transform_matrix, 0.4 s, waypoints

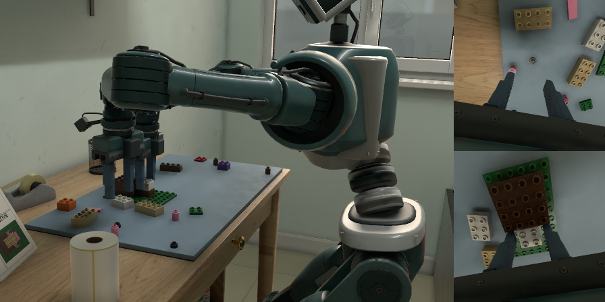R 479 22 55, 0 0 -100, 0 -100 0, 44. L 430 229 102, 0 0 -100, -17 -98 0, 48. Base. Camera -134 1160 449, 32 -92 -23, -94 -34 4
right matrix: 1.000 -0.002 -0.003 0.479 -0.002 -1.000 0.000 0.022 -0.003 0.000 -1.000 0.055; gripper: 0.044
left matrix: 0.985 -0.175 0.000 0.430 -0.175 -0.985 -0.003 0.229 0.001 0.003 -1.000 0.102; gripper: 0.048
base: 0.000 0.000 0.000

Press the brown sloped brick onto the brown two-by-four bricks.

right matrix: 0.989 -0.147 0.000 0.485 -0.147 -0.989 0.001 -0.006 0.000 -0.001 -1.000 0.085; gripper: 0.082
